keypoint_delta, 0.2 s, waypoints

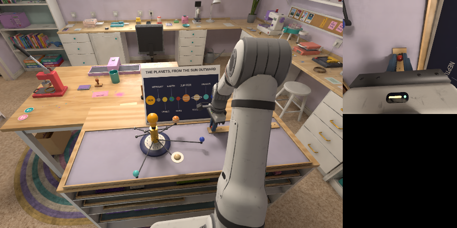R 216 624 580, 0 100 0, -17 0 99, 17. Base. Camera 658, 0 67 74, 100 0 0

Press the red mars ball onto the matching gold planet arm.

R500500500499501506501500494 B500500500
